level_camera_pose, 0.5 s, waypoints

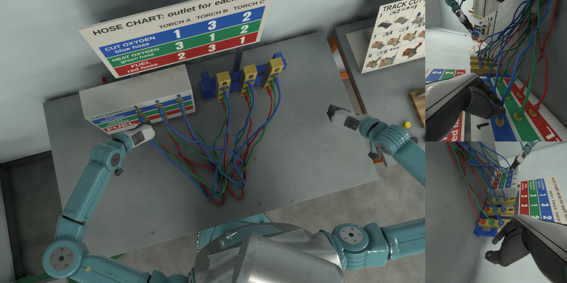R 427 1020 304, 14 77 62, -97 0 23, 10, tips 15 29 125, 15 65 125, 6 44 74. L -235 1061 260, -19 80 57, -95 0 -32, 0, tips 16 -37 126, 16 -54 126, 6 -45 62. Base. Camera 1274, 0 98 19, 100 0 0
R607755326514577562403500523010t500500500i500500500m500500500 L441765315481580557405500468000t500500500i500500500m500500500 B500500500

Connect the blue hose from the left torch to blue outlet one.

Rm500500499 L440767315481571567404500473000t504464483i507533483m500500501 B500501500
